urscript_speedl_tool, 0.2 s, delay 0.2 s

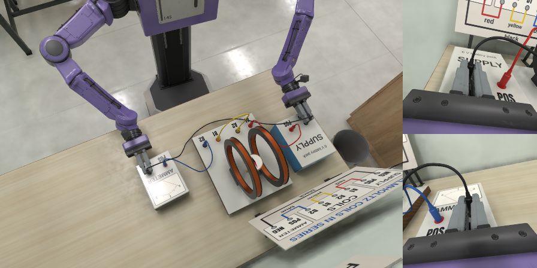R -162 970 248, 43 12 -90, -90 0 -43, 11. L 450 942 453, 41 11 -91, -91 0 -41, 11. Base. Camera 1059, 3 93 37, 100 -4 0

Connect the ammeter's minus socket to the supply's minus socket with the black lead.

speedl(in_tool([-0.028, 0.001, 0.002, 0.00, 0.00, 0.00]), a=5) # right
rq_move(255) # right
speedl(in_tool([-0.021, 0.005, 0.004, 0.00, 0.00, 0.00]), a=5) # left
rq_move(255) # left
set_base([0.000, 0.000, 0.00])
